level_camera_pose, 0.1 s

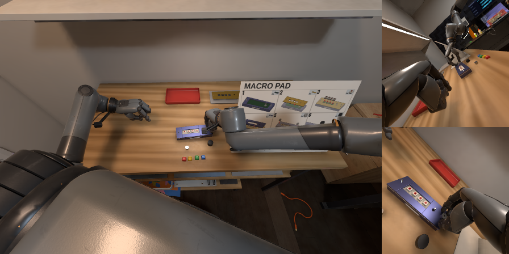R 88 556 372, 0 100 0, -24 0 97, 19, tips 16 29 124, 25 65 125, 6 64 124, -13 39 64. L -195 532 406, 53 85 6, -84 53 -10, 0, tips 23 -44 81, 23 -47 124, 6 -44 75, -13 -41 67. Head 22 56. Camera 598, 0 83 56, 100 0 0
R522639343500600500476500597019t500500500i500500500m500500500r500500500 L451633351553585506416553490000t500500500i500500500m500500500r500500500 E500500

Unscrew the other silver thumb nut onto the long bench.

R522639343500600500484500599018i500499500m500501500r500500502 Lm500500501
